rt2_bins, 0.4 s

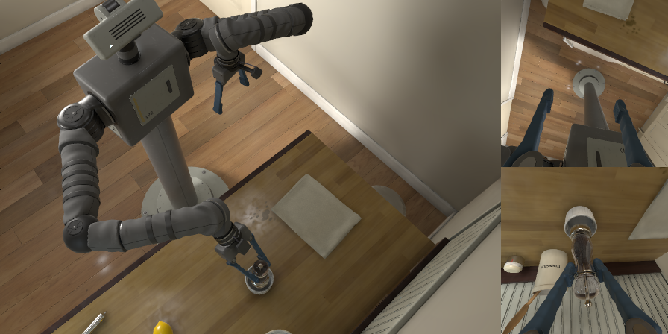R 718 -187 166, 61 7 -79, -10 100 0, 37. L 305 150 295, 0 0 -100, 7 -100 0, 124. Camera 892 -400 1315, -32 34 -88, 75 66 -1

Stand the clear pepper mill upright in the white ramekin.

0 127 128 103 128 128 128 199 128 128 128 128 128 128 0
